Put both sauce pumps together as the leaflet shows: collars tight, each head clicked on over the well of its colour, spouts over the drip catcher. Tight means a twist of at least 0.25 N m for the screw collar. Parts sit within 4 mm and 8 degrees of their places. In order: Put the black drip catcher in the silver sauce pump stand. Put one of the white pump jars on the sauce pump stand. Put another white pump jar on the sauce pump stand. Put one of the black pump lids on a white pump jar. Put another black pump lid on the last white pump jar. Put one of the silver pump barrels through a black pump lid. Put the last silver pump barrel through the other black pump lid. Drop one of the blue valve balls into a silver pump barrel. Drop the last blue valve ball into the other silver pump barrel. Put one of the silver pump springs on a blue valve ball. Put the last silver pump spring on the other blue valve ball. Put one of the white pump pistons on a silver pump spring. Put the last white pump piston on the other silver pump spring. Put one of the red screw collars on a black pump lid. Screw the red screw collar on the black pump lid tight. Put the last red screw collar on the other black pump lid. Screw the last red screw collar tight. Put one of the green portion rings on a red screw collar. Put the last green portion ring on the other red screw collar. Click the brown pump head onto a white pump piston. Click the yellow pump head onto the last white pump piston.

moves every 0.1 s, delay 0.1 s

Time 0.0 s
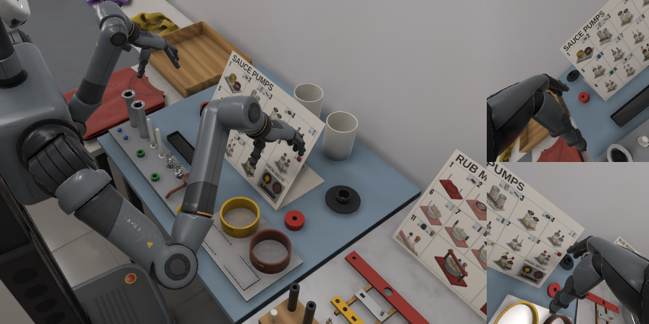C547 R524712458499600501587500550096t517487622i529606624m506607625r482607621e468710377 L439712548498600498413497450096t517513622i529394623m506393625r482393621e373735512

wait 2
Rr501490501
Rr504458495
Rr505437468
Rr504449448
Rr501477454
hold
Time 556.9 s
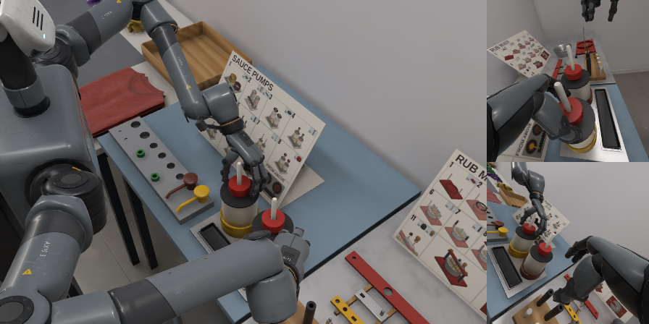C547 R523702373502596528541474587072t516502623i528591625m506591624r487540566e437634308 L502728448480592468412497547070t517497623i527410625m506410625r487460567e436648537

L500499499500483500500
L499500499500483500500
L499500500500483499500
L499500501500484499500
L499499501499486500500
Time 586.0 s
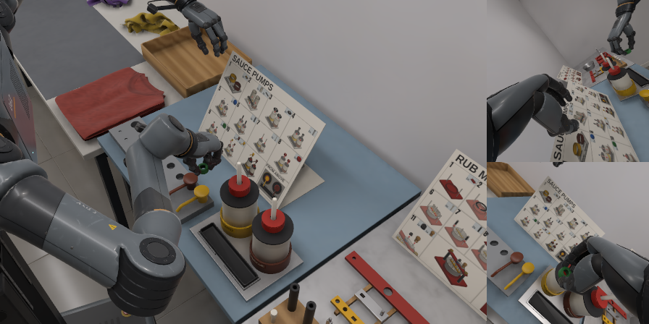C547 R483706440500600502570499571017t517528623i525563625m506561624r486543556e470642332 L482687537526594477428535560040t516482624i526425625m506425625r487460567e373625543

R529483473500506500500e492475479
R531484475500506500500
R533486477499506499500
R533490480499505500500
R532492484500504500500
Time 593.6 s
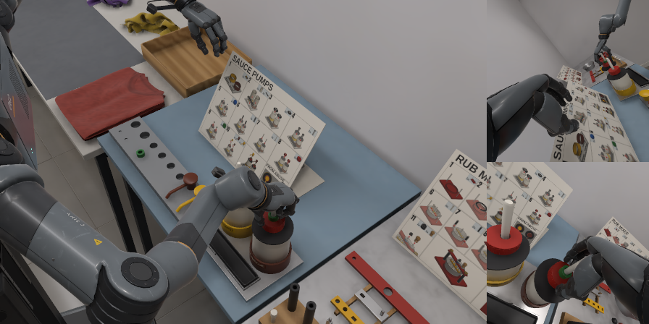C547 R522723417500600502582499557047t517514623i526578625m506578624r487540566e466643327 L482687537526594477428535560040t516482624i526425625m506425625r487460567e373625543

Rm500500501
Rm500499500
hold
R500498500
R501494501e502494500
R501489501
R500484500
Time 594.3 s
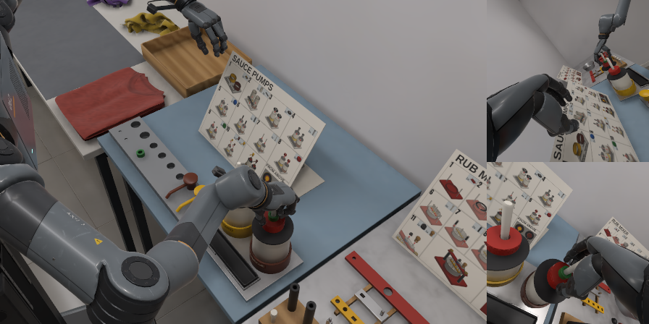C547 R522721418500600502582499557046t517515623i526578625m506578624r487540567e467641326 L482687537526594477428535560040t516482624i526425625m506425625r487460567e373625543

R499481500
R499481500
R500481500
R500481499
R499481500
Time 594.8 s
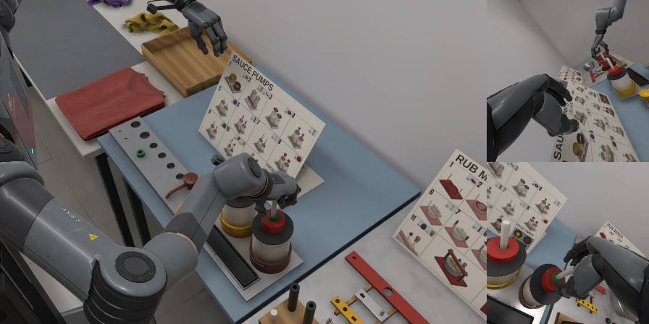C547 R522712418500600502582499557046t517515623i526578625m506578624r487540567e466637325 L482687537526594477428535560040t516482624i526425625m506425625r487460567e373625543

R499481500
R500481500
R500481500
R501482499e500487498
R501486499
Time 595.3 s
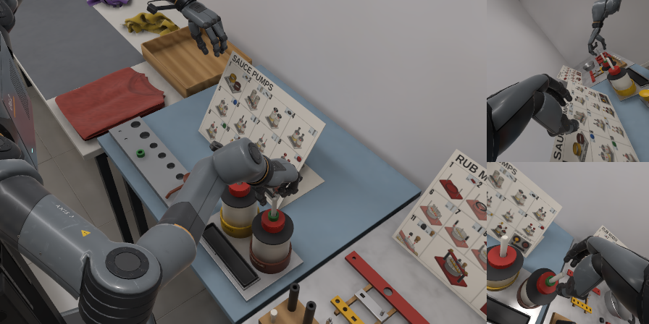C547 R522701418500600502582499557046t517515623i526578625m506578624r487540567e466630323 L482687537526594477428535560040t516482624i526425625m506425625r487460567e373625543

R501491500
hold
hold
hold
R492500505500499500500
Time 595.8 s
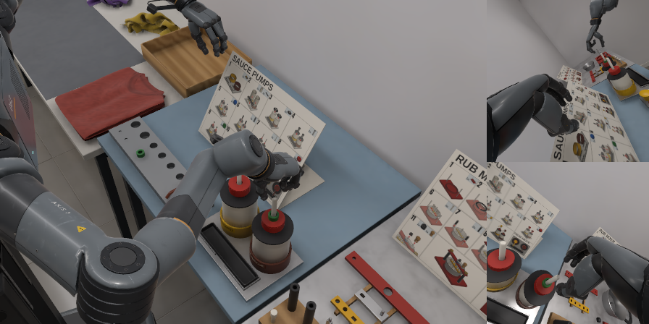C547 R522698418500600502582499557046t517515623i526578625m506578624r487540567e466628323 L482687537526594477428535560040t516482624i526425625m506425625r487460567e373625543

R483499511500497500500t500501500i500499500
R474499518500495500500t500505500i500497500m500498500r500500499
R468499523500494500500t500502500i500499500r500500501
R465499526500493500500t500504500i500498500m500498500r500500499
R464499527500493501500t500499500m500501500r500500501
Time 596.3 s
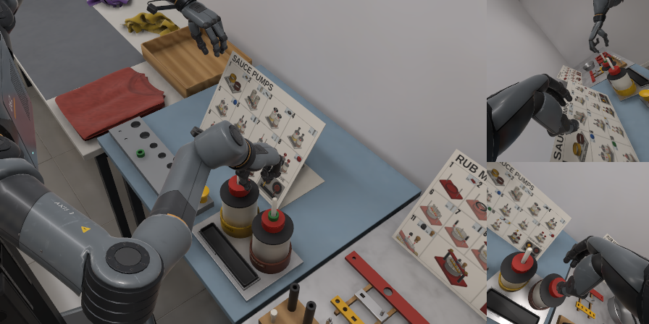C547 R510698426500600502578499563042t517518623i526576625m506576624r487540567e467630324 L482687537526594477428535560040t516482624i526425625m506425625r487460567e373625543

R464499527499493501500t500499500i500500499m500500501e509505514
R464498527499493500500t500499500i500500499m500499500
R465500527500493500500
R465503528500493501500
R464506529500493501500t500505500i500499501m500498500r500500499
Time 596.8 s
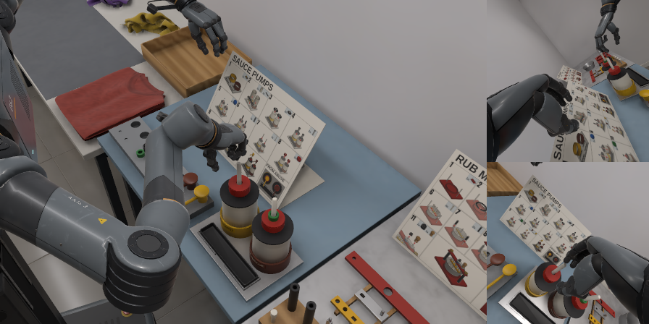C547 R489698442499600501568500574041t517518623i526575624m506575624r487540567e472636334 L482687537526594477428535560040t516482624i526425625m506425625r487460567e373625543

R465509530500494500500t500501500m500499500e509515527
R465513531500494500500
R466516532500494500500m500501500
R466520532500495500500
R468522532500495500500e502522535
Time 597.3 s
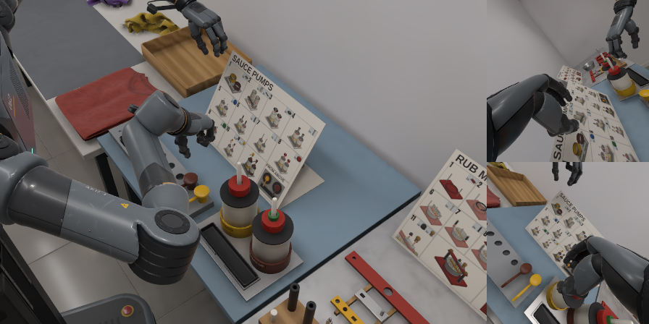C547 R473704457499600500560500580039t517519623i526575625m506575624r487540566e476644347 L482687537526594477428535560040t516482624i526425625m506425625r487460567e373625543

R469522531501495500500
R469522531501494500500
R468522531500494500500
R468522532500495500500e492517537
R468522532501495500500
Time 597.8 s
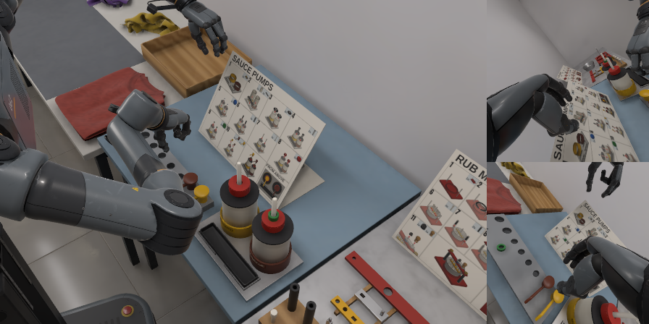C547 R454718476499600500551501586039t517519623i526575625m506575624r487540566e473658371 L482687537526594477428535560040t516482624i526425625m506425625r487460567e373625543

R469521532501495500500
R469521531501495501500
R468521531501495500500e484512535
R468522532500495500500
R469523532500494500500
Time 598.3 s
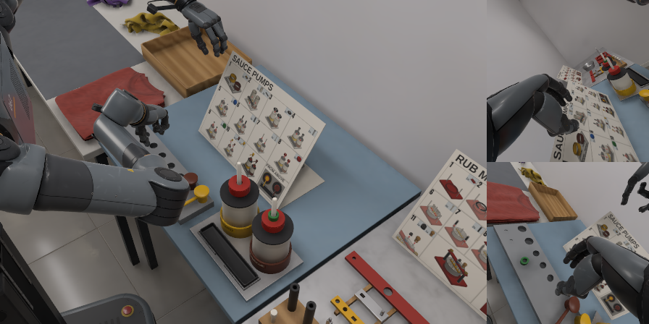C547 R439728491499600500544500590039t517519623i526575625m506575624r487540566e467664386 L482687537526594477428535560040t516482624i526425625m506425625r487460567e373625543

R470523532501494500500
R472523530501495500500
R479522523501496500500
R487521514e483505515
R494518506501499500500
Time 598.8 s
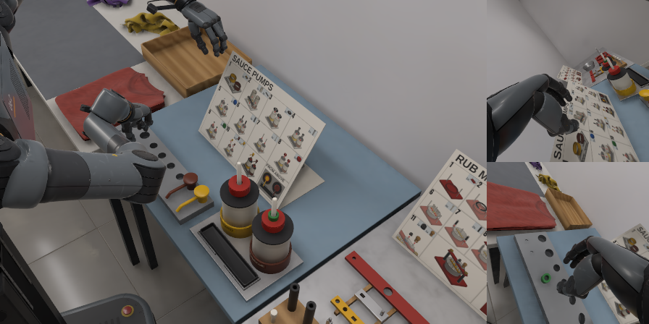C547 R424741507499600500535500594039t517519623i526575625m506575624r487540566e452670404 L482687538526594477428535560040t516482624i526425625m506425625r487460567e373625543

R497515502
R499513501
R500513500
R500513500
R500513499
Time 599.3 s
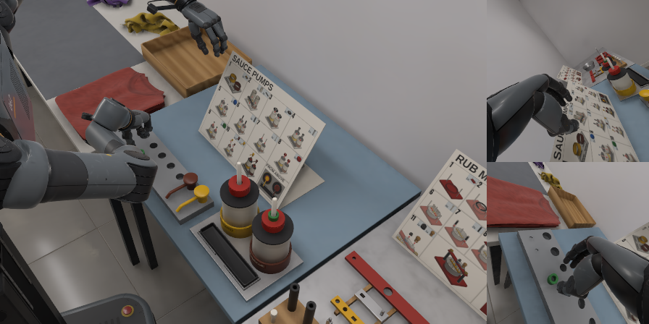C547 R423748507499600501535500594039t517519623i526575625m506575624r487540566e449672405 L482687537526594477428535560040t516482624i526425625m506425625r487460567e373625543

R500513499
R501512498
R500510499
R500507500
R500504501
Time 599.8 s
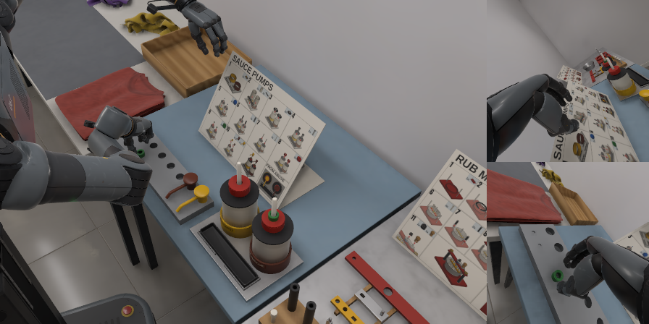C547 R424755507499600501535500594039t517519623i526575625m506575624r487540566e446675405 L482687537526594477428535560040t516482624i526425625m506425625r487460567e373625543

hold
hold
hold
R500501499
R500503499m500499500
R500505500
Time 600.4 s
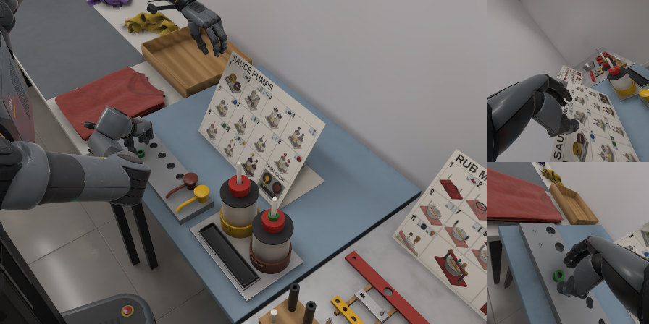C547 R424756507499600501535500594039t517519623i526575625m506575624r487540566e445675405 L482687537526594477428535560040t516482624i526425625m506425625r487460567e373625543

R500507500i500499500m500500501
R499508501t500501500m500499500
R499508501
R499508501
R500508500i500499500
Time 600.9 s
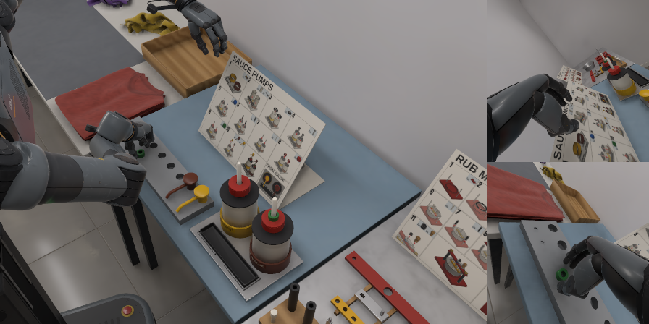C547 R423760508499600501535500594038t517519624i526574625m506574625r487540566e442677406 L482687537526594477428535560040t516482624i526425625m506425625r487460567e373625543

R500506500t500501500m500499500
R500504501
R499502501
hold
hold
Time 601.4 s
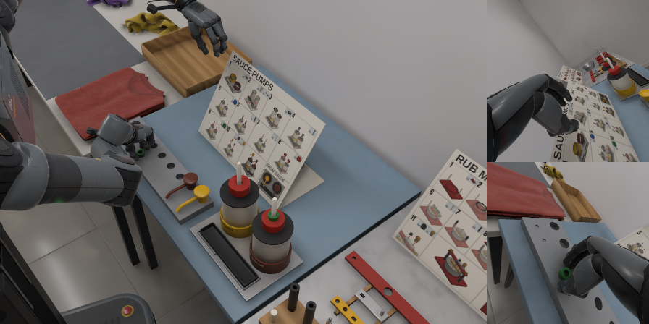C547 R423762508499600501535500594036t517520624i526573625m506573624r487540566e440678407 L482687537526594477428535560040t516482624i526425625m506425625r487460567e373625543

hold
Rt500505500i499494500m500495500
hold
Ri499494500m500495500
Rt500504500i499493500m500495500
Rt500504500i499494500m500495500
Rt500504500i499493499m500495500
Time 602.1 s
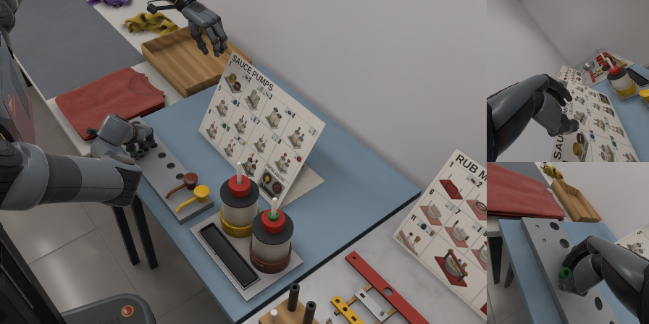C547 R423762508499600501535500594022t517526624i525564625m506566625r487540566e440678406 L482687537526594477428535560040t516482624i526425625m506425625r487460567e373625543

Rt500501500m500495500
Ri500498500m500499500
Rt501506499i500497499m500499499
Rt501511498i500496499m500498499r500500497
Rt501513497i500494498m500496498
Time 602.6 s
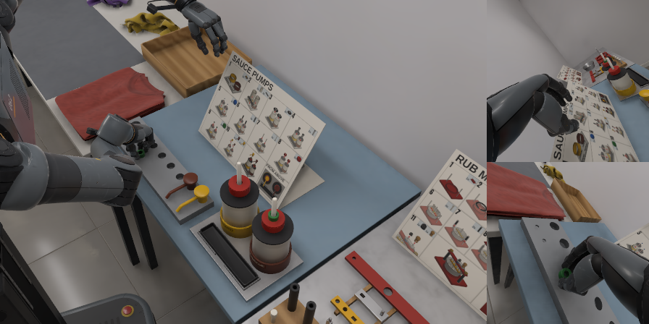C547 R423762508499600501535500594019t517527624i525561625m506563625r487540566e440678406 L482687537526594477428535560040t516482624i526425625m506425625r487460567e373625543

Rt501511497r500500497
Rt501512497i499492498m500494498r500500497
Rt501511497r500500497
Rr500500497
hold
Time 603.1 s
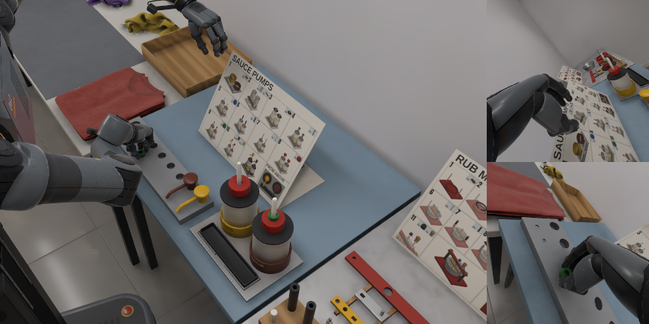C547 R423762508499600501535500594017t516528624i525561625m506563625r487540561e440678406 L482687537526594477428535560040t516482624i526425625m506425625r487460567e373625543

Rm500495498r500501497
R500498500
R500495499
R500491499r500501499
R500487500
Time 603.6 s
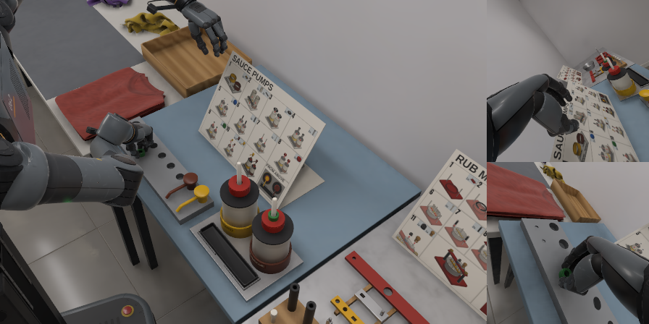C547 R423760508499600501535500594017t516528624i525560625m506562624r487542558e441677406 L482687537526594477428535560040t516482624i526425625m506425625r487460567e373625543

R501485500
R501485499
R501485499
R502485498
R505481495500501500500
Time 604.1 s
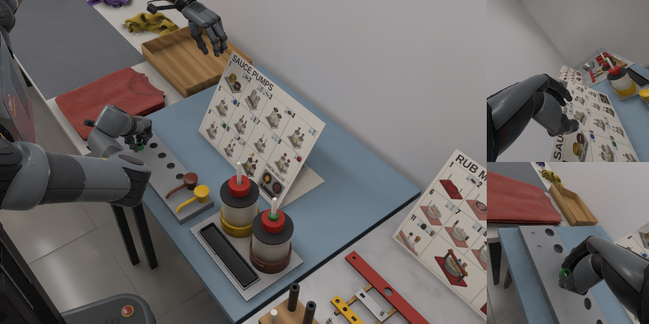C547 R424752508499600501535500594017t516528624i525560625m506562624r487542557e446675404 L482687537526594477428535560040t516482624i526425625m506425625r487460567e373625543

R509475491500503500500
R514472487500504500500
R516471484500505500500e522490484
R517471482499505500500
R518471481499505500500
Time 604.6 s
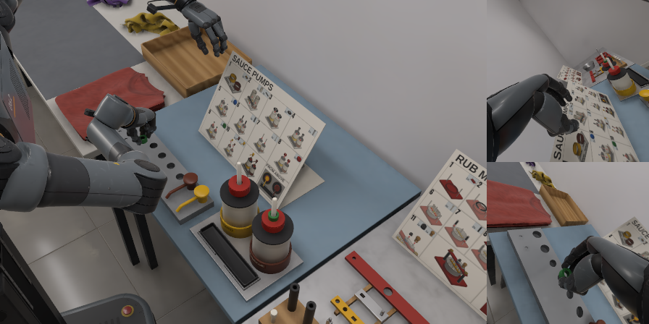C547 R431737501499600501542499591017t516528624i525560625m506562624r487542557e456671397 L482687537526594477428535560040t516482624i526425625m506425625r487460567e373625543

R519473480500505500500
R520473480500505500500
R522474479499505500500e518488479
R524475477499506500500
R526477476500506500500
